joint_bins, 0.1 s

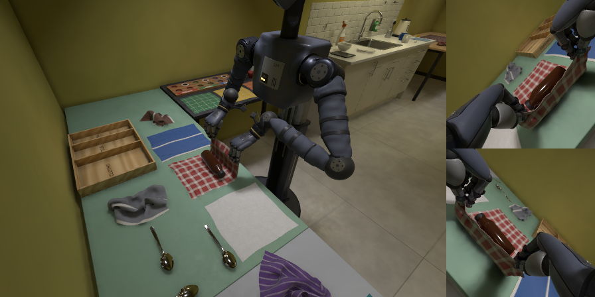R joints -4 30 -43 140 -11 -80 37, 358 -98 103, 17 0 -99, 95 25 16, 0, tips 15 43 125, 22 52 126, 4 51 126, -13 47 122, -28 49 109. L joints 26 44 -74 140 -6 -84 66, 360 95 104, 17 0 -99, -95 26 -16, 0, tips 14 -42 125, 21 -52 126, 5 -51 126, -13 -47 121, -28 -49 109. Torso joints 759. Base. Camera 820 684 732, -44 -66 -61, -84 54 2

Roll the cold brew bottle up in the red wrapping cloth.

139 123 134 122 146 117 124 0 129 130 127 128 127 127 127 127 127 128 128 128 128 128 128 136 126 135 121 151 128 123 0 128 128 128 128 128 128 128 128 128 128 128 128 128 128 128 128 128 128 128
